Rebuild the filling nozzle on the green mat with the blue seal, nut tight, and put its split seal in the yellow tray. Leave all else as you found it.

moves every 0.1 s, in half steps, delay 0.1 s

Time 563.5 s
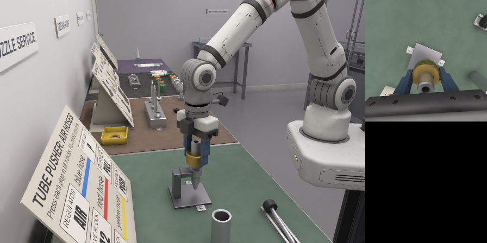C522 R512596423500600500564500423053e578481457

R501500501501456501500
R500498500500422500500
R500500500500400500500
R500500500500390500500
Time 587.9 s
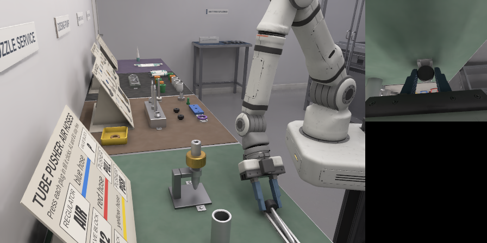C522 R559621401515574435597500522033e573487452

hold
hold
R500488500
R499474501503500500500
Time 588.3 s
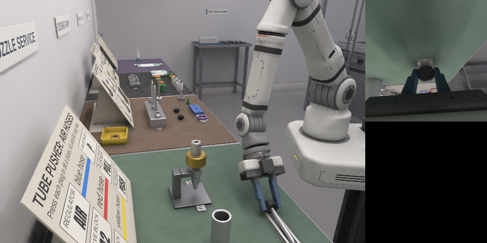C522 R559621401515574435597500522033e573487452

R493456505509498502500
R485442508517496505500
R477438511526496507500
R471440514533494508500
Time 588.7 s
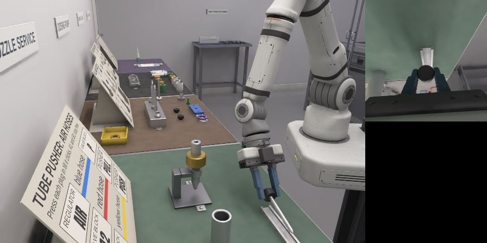C522 R557611403514580442597500524033e581480456

R467442516536494511500
R464442516535494512500
R464442516533494511500
R463444518535494509500
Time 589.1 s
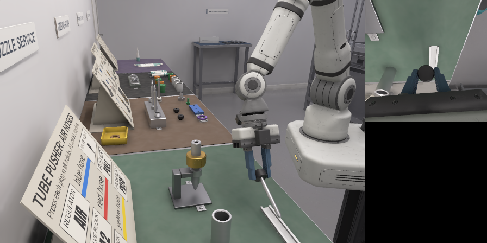C522 R551598406510593465596500529033e594473460

R460444518536494511500
R460444518535494512500
R461442519535494512500
R460442521536494513500
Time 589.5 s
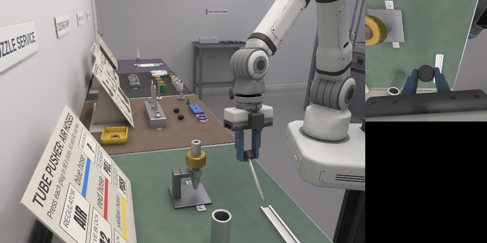C522 R541585411503600493594500533033e600470461

R457442521535494515500
R457444521533494514500
R459444520535494512500
R457444518535494512500
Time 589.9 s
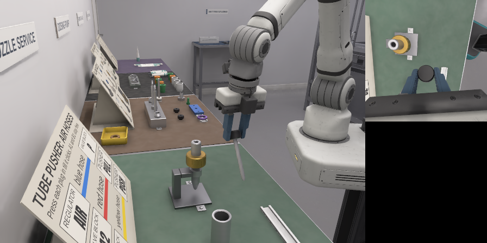C522 R532572415493598518593500537033e600471459

R454442518535494515500
R455442521534494516500
R455444521534494516500
R453444520532494515500
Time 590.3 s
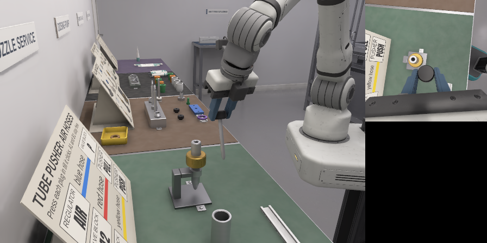C522 R524562419482591538591500541033e598472456

R452448519531494514500
R454458516529494512500
R462478512520496510500
R474498509510498506500
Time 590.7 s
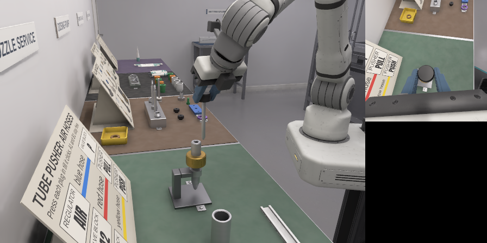C522 R514552423473579555589500545033e595475452

R486502507
R495502503501500501500
R500500500
hold
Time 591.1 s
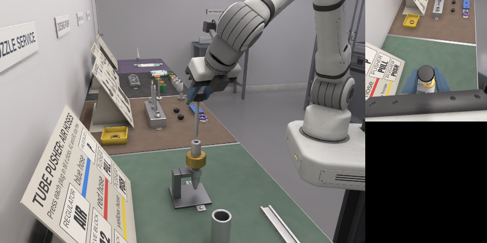C522 R511552424471576558589500545033e593476450

hold
R500506500
R500514500
R500522500
R500526500
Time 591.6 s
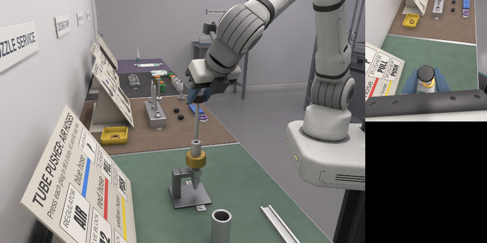C522 R511554424471576558589500545033e593477450

R500540500
R500556500
R500570500
R501574499
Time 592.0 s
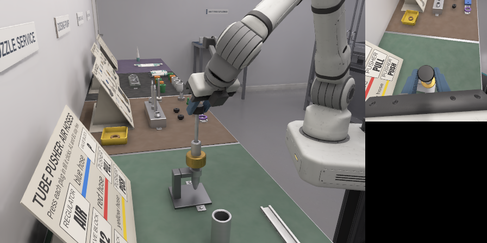C522 R511562424471576558589500545033e591478448

R501570499
R500562500
R500546500499500499500
R501528501
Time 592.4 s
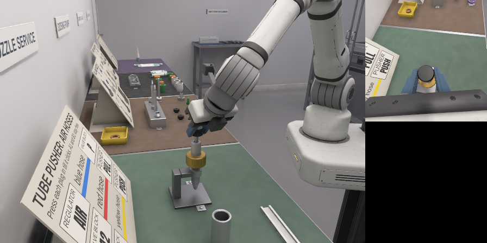C522 R511577424471576558589500545032e587482444

R503514500
hold
R501500499
hold
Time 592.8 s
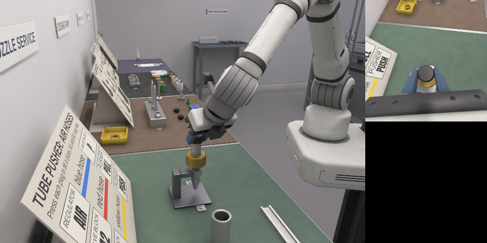C522 R511581424471576557589500545032e585483443

R501500499500500500540
R501500499500500500540
R501498499500500500540
R501496499500500500540
R503494497500500500532
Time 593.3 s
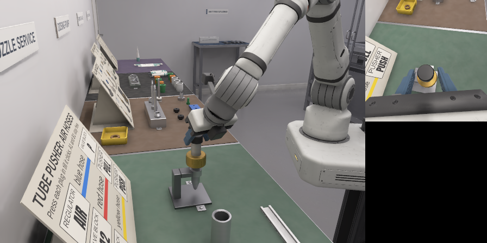C522 R511581424471576558589500545053e585484443

R506484487
R511470478
R519452466
R523440456
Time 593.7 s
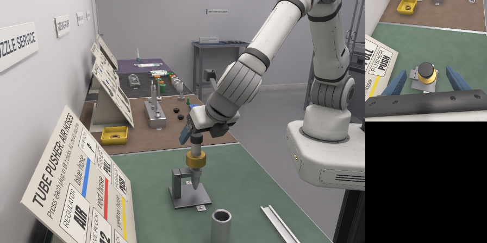C522 R513578421471576558589500545085e587483442

R524436452
R523438456
R518450465
R514466475
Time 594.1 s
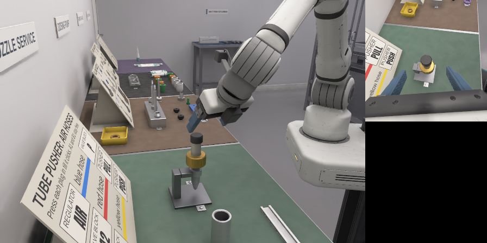C522 R518563411471576557589500545085e592481441

R506484487
R501494496
hold
hold
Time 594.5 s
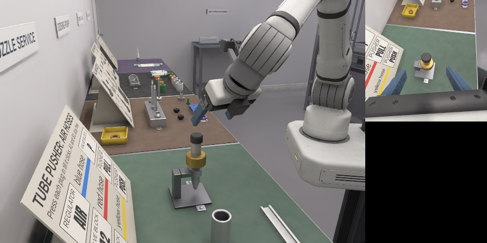C522 R519560408471576558589500545085e593481441

hold
hold
hold
hold
